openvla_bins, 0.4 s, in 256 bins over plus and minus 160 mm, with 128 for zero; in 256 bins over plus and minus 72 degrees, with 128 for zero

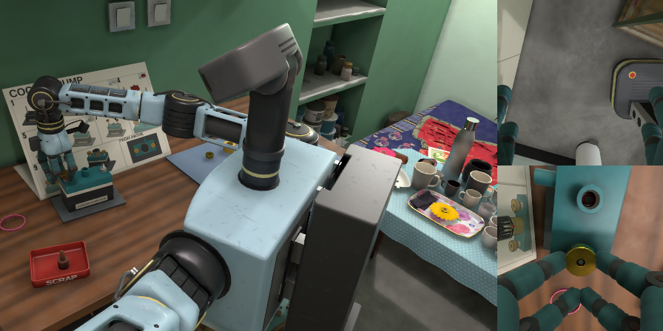R -473 25 1144, -10 83 55, 71 45 -54, 19, tips 19 -17 130, 19 18 131, -19 5 131, -19 -6 131. L -462 282 559, -11 83 55, 44 -45 78, 112, tips 19 66 131, 19 -66 131, -19 -66 131, -19 66 131. Base. Camera 811, 11 -83 -55

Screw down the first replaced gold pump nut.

126 126 131 125 151 144 11 128 128 128 128 128 128 128 128 128 128 128 128 128 128 128 128 128 128 255 128 128 128 128 128 128 128 128 128 128 128 128 128 128 128
